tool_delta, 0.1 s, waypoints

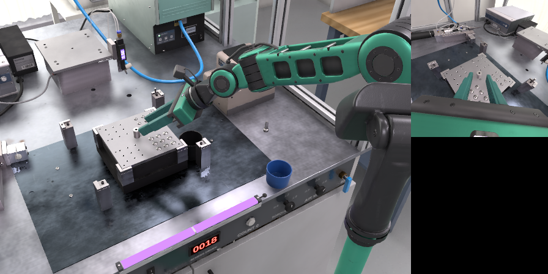R -147 743 903, -75 64 17, 22 0 98, 40. Camera 878, 1 66 75, 100 -1 0

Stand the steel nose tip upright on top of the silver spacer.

R469529435500501499500
